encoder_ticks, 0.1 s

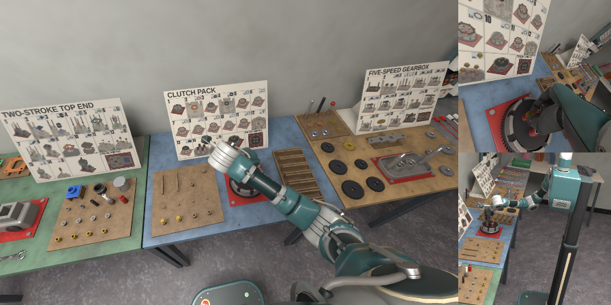R joints 25 22 -43 103 -6 -109 90, 505 -143 902, 1 -1 -100, 57 -82 1, 0, tips 15 36 124, 17 58 125, 7 45 63, -10 43 56, -22 42 51. Torso joints 815. Base. Head -11 53. Camera 125 -18 1528, 59 -11 -80, -19 -98 0
2328,2301,1558,3220,1984,809,3074,0,15,36,124,17,58,125,7,45,63,-10,43,56,-22,42,51,815,0,0,2048,1923,2651

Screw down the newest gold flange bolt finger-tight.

2327,2307,1557,3226,1989,818,3064,0,18,46,121,17,50,122,7,45,63,-11,43,56,-21,41,51,815,0,0,2048,1922,2650
